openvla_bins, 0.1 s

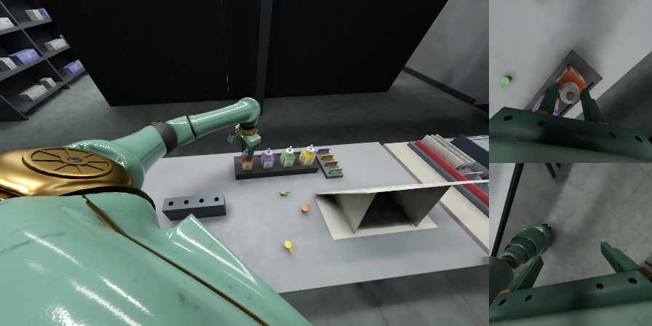R 549 377 -68, 0 66 75, 77 48 -42, 110. L 10 -41 706, -1 65 76, -55 -64 54, 42. Base. Head 39 49. Camera 636, 0 -66 -75

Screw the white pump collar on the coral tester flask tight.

128 128 128 128 128 128 255 128 128 128 128 101 97 96 128 128 128 128 128
